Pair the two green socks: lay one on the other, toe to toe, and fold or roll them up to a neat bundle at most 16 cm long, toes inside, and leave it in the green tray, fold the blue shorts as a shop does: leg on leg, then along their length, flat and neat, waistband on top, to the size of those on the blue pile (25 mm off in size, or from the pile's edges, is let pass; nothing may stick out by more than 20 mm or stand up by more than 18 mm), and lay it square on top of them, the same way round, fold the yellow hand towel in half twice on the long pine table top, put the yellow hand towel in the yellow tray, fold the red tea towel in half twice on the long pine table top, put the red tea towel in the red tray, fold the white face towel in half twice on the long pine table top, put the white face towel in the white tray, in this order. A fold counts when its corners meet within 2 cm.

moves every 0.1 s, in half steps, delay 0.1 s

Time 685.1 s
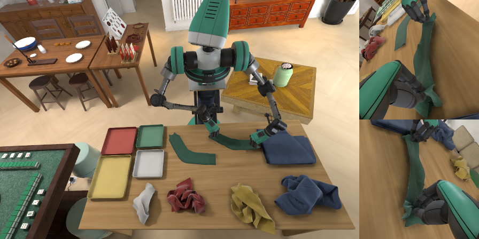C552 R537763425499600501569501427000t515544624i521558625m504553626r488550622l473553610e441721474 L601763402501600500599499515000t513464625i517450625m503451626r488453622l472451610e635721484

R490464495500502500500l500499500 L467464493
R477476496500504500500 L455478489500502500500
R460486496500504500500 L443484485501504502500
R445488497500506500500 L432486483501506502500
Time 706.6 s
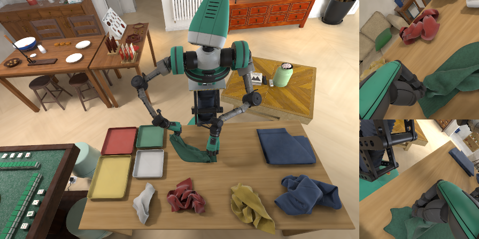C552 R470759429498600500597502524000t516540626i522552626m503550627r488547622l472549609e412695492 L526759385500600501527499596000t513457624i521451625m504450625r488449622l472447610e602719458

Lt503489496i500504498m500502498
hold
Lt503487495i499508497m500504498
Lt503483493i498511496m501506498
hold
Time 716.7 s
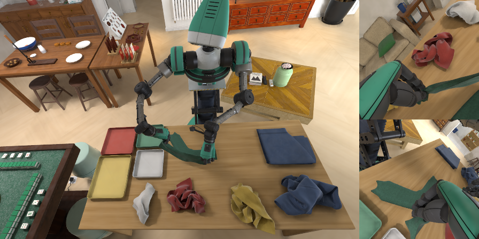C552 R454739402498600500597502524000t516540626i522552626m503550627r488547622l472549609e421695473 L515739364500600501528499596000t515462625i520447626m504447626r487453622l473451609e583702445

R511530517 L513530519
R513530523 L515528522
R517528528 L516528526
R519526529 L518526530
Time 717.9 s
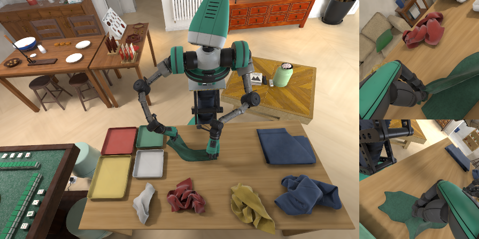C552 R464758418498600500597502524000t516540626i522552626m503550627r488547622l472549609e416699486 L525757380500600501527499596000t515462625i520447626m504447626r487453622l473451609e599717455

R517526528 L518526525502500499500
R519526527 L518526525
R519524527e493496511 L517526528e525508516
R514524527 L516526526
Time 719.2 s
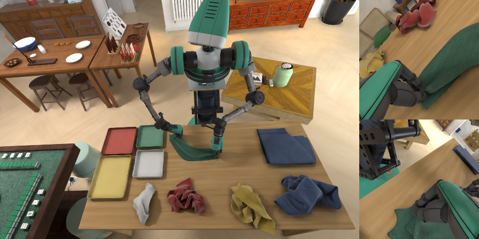C552 R472769430498600500597502524000t516540626i522552626m503550627r488547622l472549609e414699492 L533769391500600502527498596000t515462625i520447626m504447626r487453622l473451609e610722463

R497500503 L498500501
R493500505 L495500498
R489500506 L494500496
R488500509 L492502496
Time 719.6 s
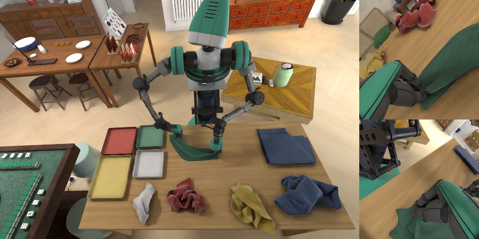C552 R471769431498600500597502524000t516540626i522552626m503550627r488547622l472549609e414699492 L532769391500600502527498596000t515462625i520447626m504447626r487453622l473451609e609722463

R487500511 L492502496
R486500509 L492500495
R488502507 L494500496
R491502505 L495500498
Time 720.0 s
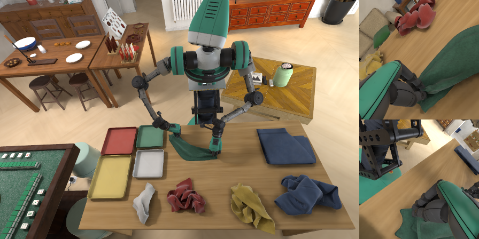C552 R468769432498600499597502524000t516540626i522552626m503550627r488547622l472549609e412697494 L531769390500600502527498596000t515462625i520447626m504447626r487453622l473451609e607722463

L497500497
R499500503
hold
hold
R500498500
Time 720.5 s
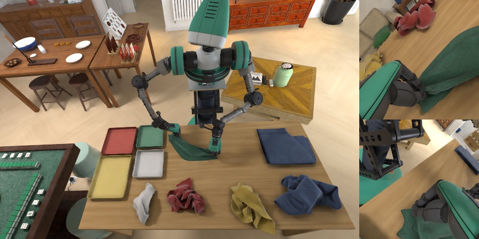C552 R468770433498600500597502524000t516540626i522552626m503550627r488547622l472549609e412696495 L530769390500600502527498596000t515462625i520447626m504447626r487453622l473451609e606722462

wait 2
Rt501526491i498487495m502493496r500501500l500502500 Lt503477491i500514495m500506497r500499500l499498500
Rt500510496i499500500m501502498r499508500l499505500 Lt502490496i501503498m500497499r500492500l499494500
Rt499492498i500511500m501513499r500516500l499516500 Lt501506498i501491499m500488499r499484500l499485501
Rt499486498i500514499m500513499r500518500l500517500 Lt500511499i500485499m500487499r500483500l500483500
Rt499482498i500516499m500515499 Lt500514499i500483498m500487500r501488500
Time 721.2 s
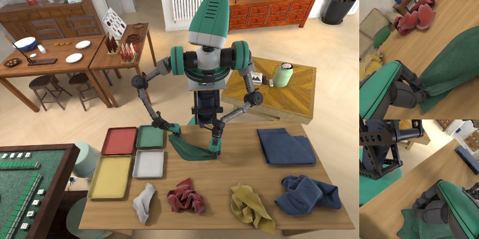C552 R468770433498600500597502524003t516540625i521557627m504558626r487558622l471558610e412696495 L530769390500600502527498596005t515463624i521445626m504441625r487442622l472441610e606722462

Rt500488499i500509499m500508499r500507500l501508500 Lt500510500i500489499m500494500r501493500l501493499
Rt500496500i500502499m500503499 Lt500503500i500497500l500496500
hold
Ri500499500
hold
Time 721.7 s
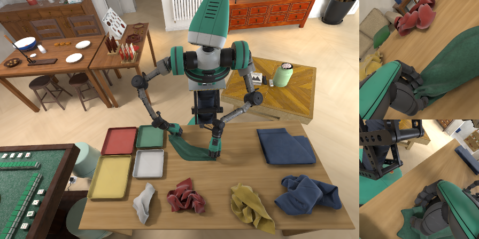C552 R467770433498600500597502524027t515526624i521568625m504568625r487568622l472570610e412696495 L530769390500600502527498596027t515474624i521432625m504432625r488433622l472430609e606722462

hold
R500494500 L500494500
R500488500 L501488502
R500476500 L500478500
R501468502 L500468500
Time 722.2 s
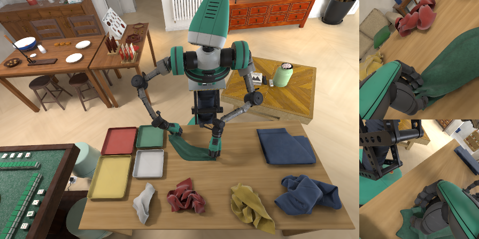C552 R467768433498600500597502524027t515526624i521568625m504568625r487568622l472570610e411696495 L530768390500600502527498596027t515474624i521432625m504432625r488433622l472430609e607722462

R500464500 L500464500
R500466500 L501468502
R500476500 L503476501
R500486500500504500500 L503482501500504500500
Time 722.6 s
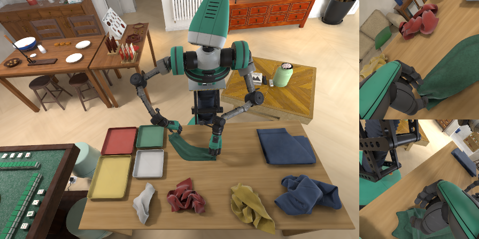C552 R467761433498600499597502524027t515526624i521568625m504568625r487568622l472570610e410693496 L530761390500600502527498596027t515474624i521432625m504432625r488432622l472430609e607721461

R500490500500508500500 L503488501500506500500
R500492500500510500500 L504490500500510500500
R500494500499514498500 L506490500498512501500
R500494500499518498500 L509490501498516501500
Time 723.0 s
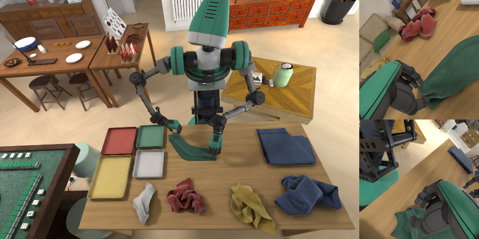C552 R467759433498600499598502518027t515526624i521568625m504568625r487568622l472570610e409691497 L531758390500600501533499594027t515474624i521432625m504432625r488432622l472430609e609720460

R500494500500522500500 L510492503500518500500
R498494501500524500500 L511492502500520500500
R498496501499528498500 L511494502500524500500
R498496501499530498500 L512494504500526500500
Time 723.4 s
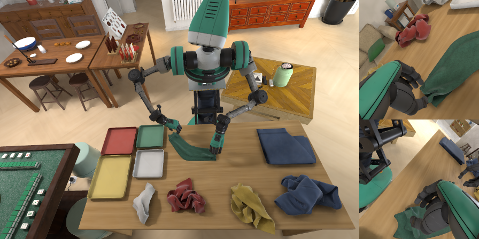C552 R467758433499600500600501502027t515526624i521568625m504568625r487568622l472570610e408687500 L533757390500600501546499589027t515474624i521432625m504432625r488432622l472430609e613718461

R497496499499534498500 L512494504499528503500e528484500
R500498500501534497500 L514496503499530503500
R500498500500532500500 L514498503500528500500
R498498501500528500500 L511500502500524500500
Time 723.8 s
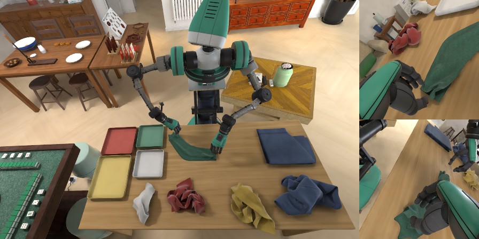C552 R467757433500600500597500477027t515526624i521568625m504568625r487568622l472570610e406681504 L536756391500600500563500577027t515474624i521432625m504432625r488432622l472430609e618715461

R498498501499520498500 L509500501500516500500
R500500500499512498500 L506498500501510502500
L503498501
hold
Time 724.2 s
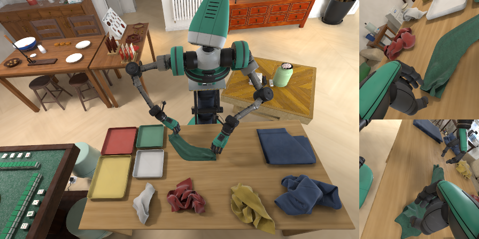C552 R467757433501600500594499465027t515526624i521568625m504568625r487568622l472570610e405677505 L537756391499600500572500570027t515474624i521432625m504432625r488432622l472430609e620714461

hold
L500500500
Rt500497500i500503500m500503500r500504500l500504500
R499500498501504502500t500494500i500505500m500506500r500506500l500506500
R497500499501510502500i500505500
R497500497500516500500
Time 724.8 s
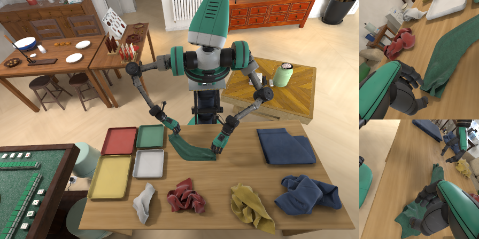C552 R467757433500600500593500463034t515522624i521571625m504571625r487572622l472574610e405677506 L537756391499600500572500570027t515474624i521432625m504432625r488432622l472430609e620714461

R497500497500524500500
R496500495500530500500
R493502494501534502500
R495504493501536502500
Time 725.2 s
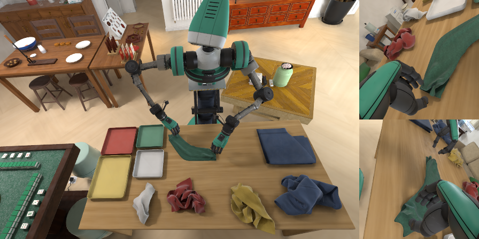C552 R466758432500600500584500446038t515520624i521573625m504573625r487574622l472576610e405674507 L537756391499600500572500570027t515474624i521432625m504432625r488432622l472430609e620714461

R495504493500536500500
R495504493500532500500
R496506495500530500500
R496506495500528500500
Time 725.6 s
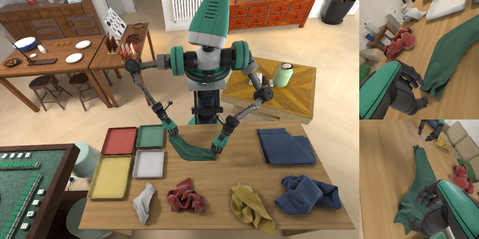C552 R465759430499600501568501427038t515520624i521573625m504573625r487574622l472576610e405672508 L537756391499600500572500570027t515474624i521432625m504432625r488432622l472430609e620714461

R497506497500524500500
R497508497500520500500
R497510497500518500500
R499510498501514502500
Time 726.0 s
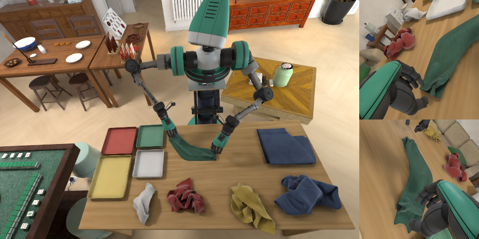C552 R464760430500600501555501416038t515520624i521573625m504573625r487574622l472576610e405672508 L537756391499600500572500570027t515474624i521432625m504432625r488432622l472430609e620714461

R499508498501510502500
R500510500500506500500
R498510501
R500512500
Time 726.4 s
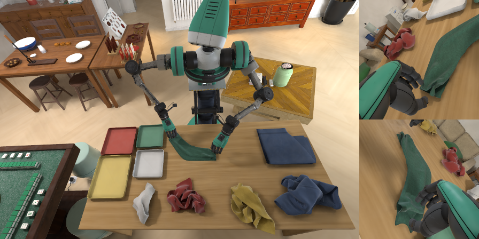C552 R464763429500600502549502413038t515520624i521573625m504573625r487574622l472576610e405674507 L537756391499600500572500570027t515474624i521432625m504432625r488432622l472430609e620714461

R500514500
R500516500
R498516501
R500518500
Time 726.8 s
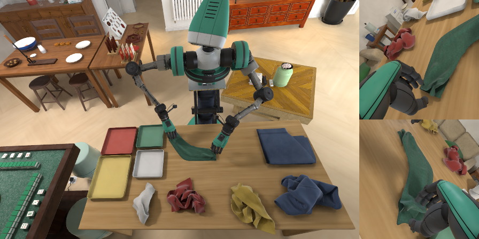C552 R464766429499600502549502413038t515520624i521573625m504573625r487574622l472576610e405676507 L537756391499600500572500570027t515474624i521432625m504432625r488432622l472430609e620714461

R500520500
R500520500
R500516500
R500510500
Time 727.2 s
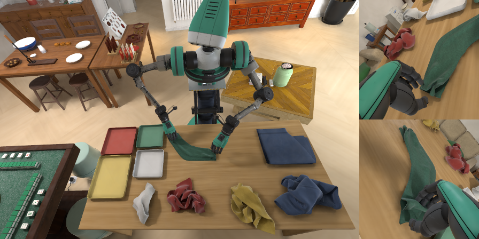C552 R463770429499600502549502413038t515520624i521573625m504573625r487574622l472576610e405679506 L537756391499600500572500570027t515474624i521432625m504432625r488432622l472430609e620714461

R500506500
hold
hold
R502502499t500503500i500498500m500498500r500497500l500499500
R503502497t500505500i500496500m500496500r500494500l500497500
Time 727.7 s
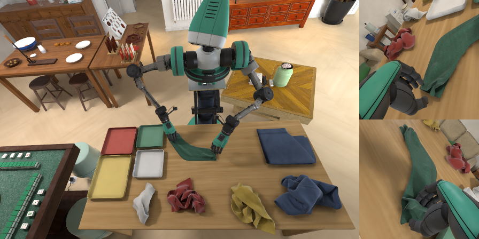C552 R464771429499600501549501413038t515520624i521573625m504573625r487574622l472576610e406680506 L537756391499600500572500570027t515474624i521432625m504432625r488432622l472430609e620714461

R504500492t500505500i500496500
R505500492t500504500i500496500m500496501r500494500l500496500
R505502492t500504500i500496500m500496501r500494500l500496500
R505502492i500496500m500496500r500494500l500496500
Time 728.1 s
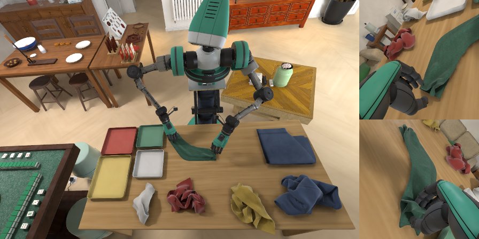C552 R464771428500600501549501413027t515526624i521567625m504568625r487567622l472572610e406681506 L537756391499600500572500570027t515474624i521432625m504432625r488432622l472430609e620714461

R505500492t500504500i500497500m500496500r500494500l500495500
R505500492500502500500t500504500i500497500m500496500r500494500l500495500
R505500492t500504500i500497501r500494500l500494500
R504500492t500504500m500496501r500494500l500494500
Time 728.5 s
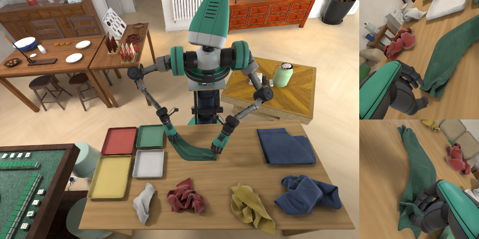C552 R466771426500600501548501413016t515530624i521561625m504561624r487559622l472566610e406684505 L537756391499600500572500570027t515474624i521432625m504432625r488432622l472430609e620714461

Rt500504500i500497501m500497501r500494500l500494500
Rt500504500i500496500m500496501r500494499l500494500
Rt500504500i500495500m500495500r500494499l500494499
Rt500505500i500495500m500495500r500494500l500493499
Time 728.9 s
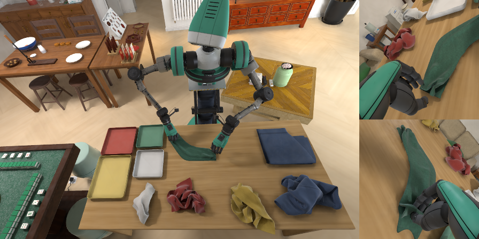C552 R466771425499600501548501413008t515534624i521557625m504557625r487552622l472559610e407685504 L538756391499600500571500570027t515474624i521432625m504432625r488432622l472430609e620714461

Rt500505500i500495500m500495500l501494500
Rt500505500i500494500m500495500l501495500
Rt500506500i500494499m500494500l501495500
Rt500508499i500494498m500494499
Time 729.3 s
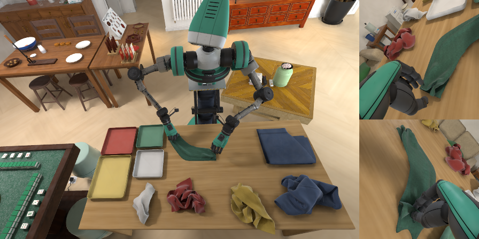C552 R466771425500600501548501413001t515536625i521553626m504552626r487547622l473551609e407685504 L538756391499600500571500570027t515474624i521432625m504432625r488432622l472430609e620714461

Rt500510497m500497498l500498500
Rt501519494i499490497m501494497
R499500498503500501500t502526490i498486495m501492496
R501494497503500503500t502527489i498485494m501491496
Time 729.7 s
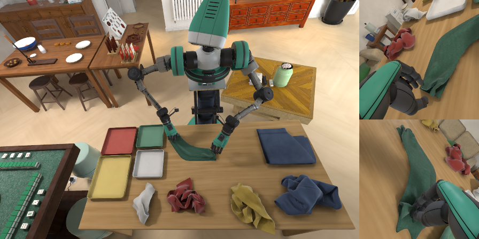C552 R466771425499600501548502413000t515537626i522552626m504552626r487547622l473549609e407685504 L537756391499600500572500570027t515474624i521432625m504432625r488432622l472430609e620714461

R504488494505500502500
R507482491508500504500i499485494
R507478489508500505500
R507476491508500505500
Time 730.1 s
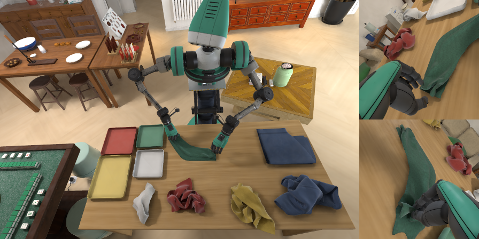C552 R467768424497600506548507413000t515537626i521552626m503551626r487547622l473549609e407686503 L537756391499600500572500570027t515474624i521432625m504432625r488432622l472430609e620714461

R505478492508500505500
R504484494508500504500
R502488495
R503492497503500501500
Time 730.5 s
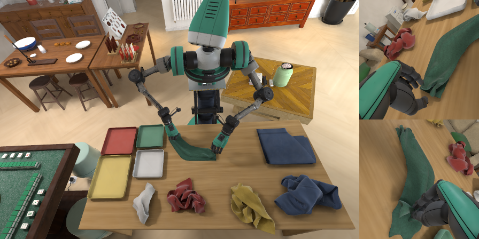C552 R468764422494599512548513413000t515537626i521551626m503550626r487547622l473549609e408688501 L537756391499600500572500570027t515474624i521432625m504432625r488432622l472430609e620714461

hold
hold
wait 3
R497500503497500499500
R491500505
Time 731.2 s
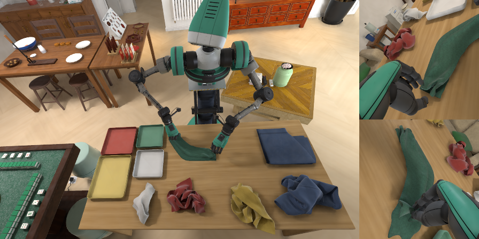C552 R468764422493599512548514413000t515537626i521551626m503550626r487547622l473549609e408689500 L537756391499600500572500570027t515474624i521432625m504432625r488432622l472430609e620714461

R485500510495500498500
R478500515492500496500
R475502518492500495500
R477504517492500495500
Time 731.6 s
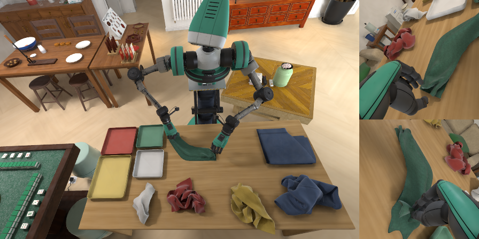C552 R465764424495600509548510413000t515537626i521551626m503550626r487547622l473549609e406684503 L537756391499600500572500570027t515474624i521432625m504432625r488432622l472430609e620714461

R480510516492500496500
R487512516494500496500
R492516514497500497500
R495518510497500499500
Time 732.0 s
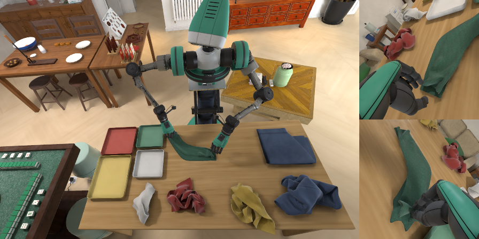C552 R461766427498600503548503413000t515537626i521551626m503550626r487547622l473549609e405676506 L537756391499600500571500570027t515474624i521432625m504432625r488432622l472430609e620714461

R498516507
R500510504
hold
R500502500
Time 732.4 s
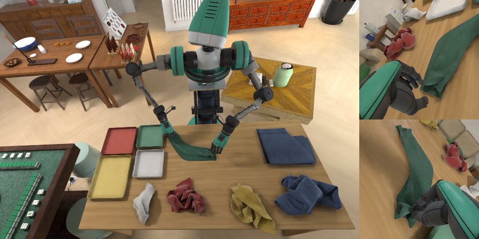C552 R460769429499600502548502413000t515537626i521551626m503550626r487547622l473549609e405677507 L537756391499600500572500570027t515474624i521432625m504432625r488432622l472430609e620714461

hold
hold
R502500499m501493496
R505500496t501515494i499495498m501501499r499508501l498508502
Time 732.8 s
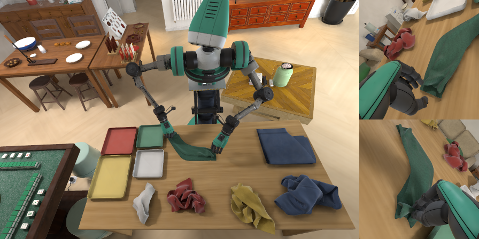C552 R460769429499600502548502412000t515537626i521551626m503550626r487547622l473549609e405677507 L537756391499600500572500570027t515474624i521432625m504432625r488432622l472430609e620714461

R506498493t500494499i500514501m501513500r499520501l497518502
R508498493t500479499i500527500m501525501r499528500l500530500
R508498493t500474499i500527498m500522499r501526500
R508498493t500480500m500515499r502514499
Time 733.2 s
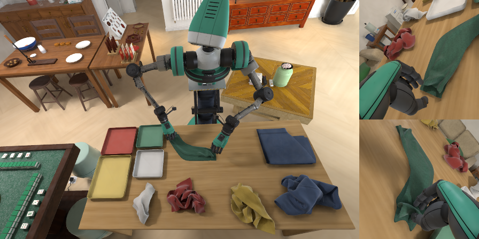C552 R462769427499600502548502413025t515527625i521568627m504567627r486569623l470571611e405679506 L537756391499600500572500570027t515474624i521432625m504432625r488432622l472430609e620714461

R508498493i500507499m500508499r501507499l501506499
R510498492t500498500i500501501
R508500493
R504500494t500501500i500499500
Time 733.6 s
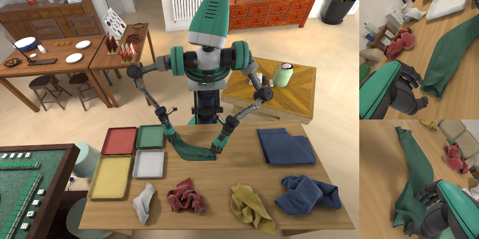C552 R464769426499600502548502413051t515513624i521580625m504579625r487580622l472581609e406681505 L537756391499600500572500570027t515474624i521432625m504432625r488432622l472430609e620714461

R503500497l500501500
hold
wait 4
R500502500
R500506500
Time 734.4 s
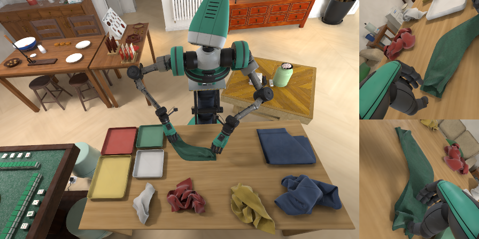C552 R464769425499600502548502413050t515514624i521579625m504579625r487580622l472582609e406682505 L537756391499600500572500570027t515474624i521432625m504432625r488432622l472430609e620714461

R500510500
R499512503
R499512503
R500510500
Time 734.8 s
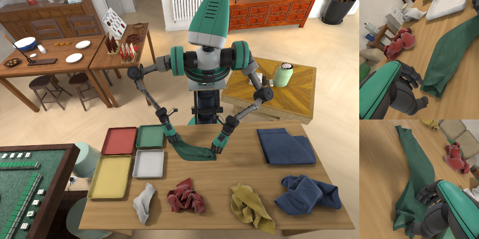C552 R464771425499600502548502413050t515514624i521579625m504579625r487580622l472582609e406684505 L537756391499600500572500570027t515474624i521432625m504432625r488432622l472430609e620714461

R501508502500500500500
R499508503
hold
Ri500501501m500501501
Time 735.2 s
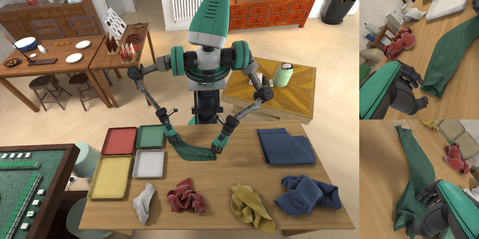C552 R464771425499600500548501412049t515514624i521578625m504579625r487580622l472582609e406684505 L538756391499600500572500570027t515474624i521432625m504432625r488432622l472430609e620714461

hold
Rt500503500i500498501m500498501r500497500l500498500
R500508500t500505500i500495500m500495500r500495500l500496500
R501508497i500494500r500495500
R503508497t500505500i500494500m500495500r500495500l500496500
R502508495t500504500i500494500m500496500r500495500l500496500
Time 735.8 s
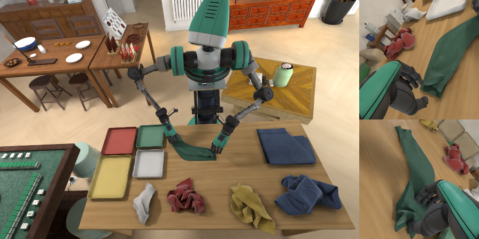C552 R465771424500600500548500413043t515518625i521575626m504575625r487576622l472579609e406684505 L538756391499600500571500570027t515474624i521432625m504432625r488432622l472430609e620714461

R502508495t500504500i500494500m500496501r500495500l500496500
R502508495t500505500i500494500m500496501r500495500l500496500
R502508495t500505500i500494500m500496501r500495500l500496500
R504508494t500505500i500494500m500496500r500495500l500495500
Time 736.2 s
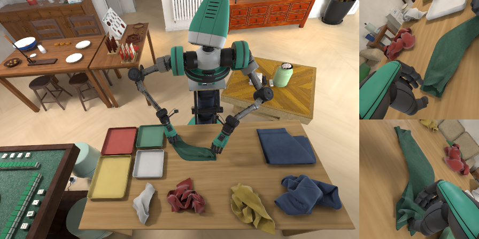C552 R465771423500600500548500413032t515522625i521568626m504569625r487570622l472574609e407686504 L538756391499600500572501570027t515474624i521432625m504432625r488432622l472430609e620714461

R504508494t500505500i500494500m500496500r500495500l501495500
R504508494t500505500i500495500m500496501r500495500l501495500
R502508495t500506500i500495500m500496501r500495500l500495500
R500508496t500506500i500495500m500496501r500495500l500495500
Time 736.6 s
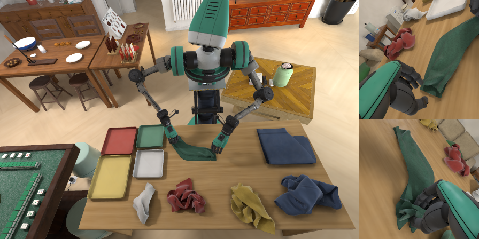C552 R466771421499600501548501412020t515527625i521561625m504562625r487564622l473568610e408688503 L537756391499600500572500570027t515474624i521432625m504432625r488432622l472430609e620714461

Rt500506499i500496500m500496500r500494500l500494500
Rt499507499i500496500m500496500r500494500l500494500
R499508503t499507499i500495500m500496500r500494500l500494500
Ri500495500m500496501r500494500l500494500
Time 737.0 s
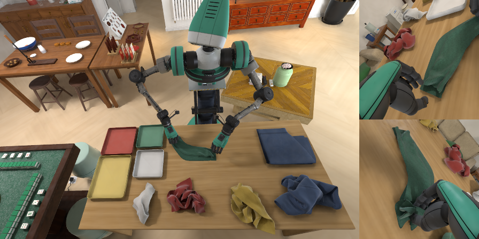C552 R467771420499600501548501413010t516532625i521556625m504557625r487557622l472561610e408689502 L538756391499600500571501570027t515474624i521432625m504432625r488432622l472430609e620714461

Ri500499499m500495500r500494500l500494500
Rt500502499i500500499m500495500r500494499l500494500
Rt500504499i500499499m500499499r500495499l500494500
Rt500512497i500493499m500498499
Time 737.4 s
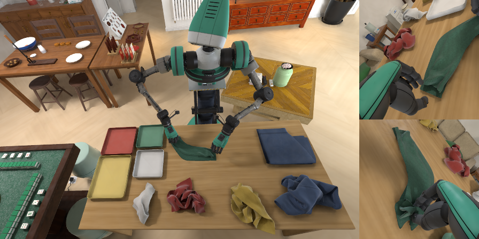C552 R467771420499600500549501413007t515532625i521555625m504554626r487551622l472554610e408689502 L538756391499600500571500570027t515474624i521432625m504432625r488432622l472430609e620714461

Rt501520494i500489497m500496498
Rt502526490i499486495m500494497
Rr501498500l500499500
R499508503t502525491
R498504501503500501500
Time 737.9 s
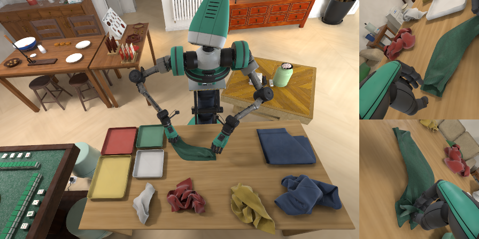C552 R467771420499600501549501413004t516534625i521553626m503554625r487549622l472550610e408689502 L538756391499600500572500570027t515474624i521432625m504432625r488432622l472430609e620714461

R501498497505500502500
R504490494508500505500i500487495m501493498
R505480490511500507500
R508472488513500506500m501493497e505504479
